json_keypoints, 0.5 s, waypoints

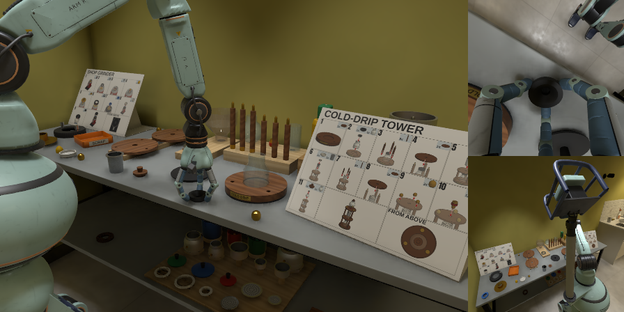R 360 -189 16, -1 0 -100, 0 100 0, 50, tips 0 -33 146, 28 16 146, -29 16 146. Base. Camera -381 -791 473, 79 51 -34, 54 -84 0
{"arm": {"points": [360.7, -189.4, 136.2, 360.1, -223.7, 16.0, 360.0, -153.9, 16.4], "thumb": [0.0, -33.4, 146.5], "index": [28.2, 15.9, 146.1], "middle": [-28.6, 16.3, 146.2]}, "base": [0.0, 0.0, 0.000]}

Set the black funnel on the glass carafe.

{"arm": {"points": [362.0, -191.0, 173.2, 361.4, -217.8, 53.1, 361.3, -163.0, 53.3], "thumb": [0.0, -23.3, 143.5], "index": [15.3, 8.8, 141.5], "middle": [-15.7, 9.3, 142.3]}}
